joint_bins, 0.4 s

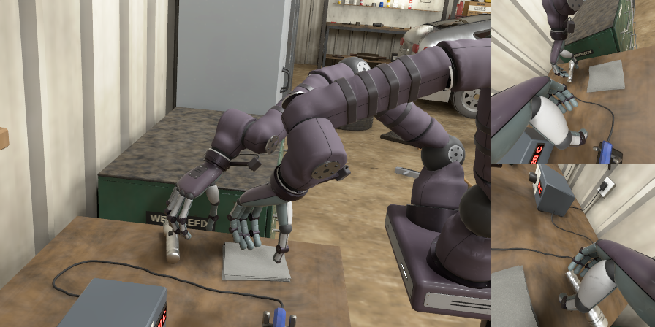R joints -22 56 20 78 -47 29 16, 674 188 960, 0 0 -100, 68 73 0, 48, tips 15 10 139, 21 74 140, 4 74 140, -13 74 136, -27 77 121. L joints 16 8 -4 99 20 53 -79, 510 385 1035, 0 0 -100, -70 71 0, 47, tips 15 -11 139, 21 -73 140, 4 -74 140, -12 -75 136, -27 -77 121. Torso joints 513. Camera 483 1233 1482, 8 -94 -32, -99 -11 7

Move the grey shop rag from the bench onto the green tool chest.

152 134 172 130 138 146 60 109 128 128 128 128 128 128 128 128 128 128 128 128 128 128 128 128 128 128 128 128 128 128 106 128 128 128 128 128 128 128 128 128 128 128 128 128 128 128 128
